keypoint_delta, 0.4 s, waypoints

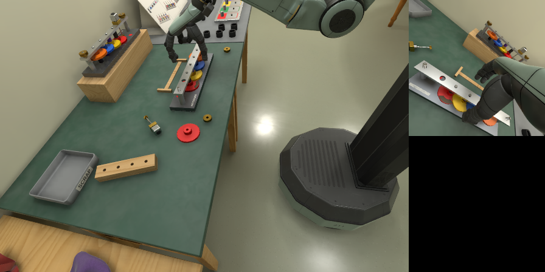R -112 382 661, 0 100 0, -97 0 22, 92, tips 20 0 149, 31 110 150, 8 111 150, -13 48 80. Base. Camera 1310, -12 78 61, 99 15 0

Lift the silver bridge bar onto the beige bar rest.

R502520500470500507530500493t500516500i500483500m500482500r500500500 B500500499
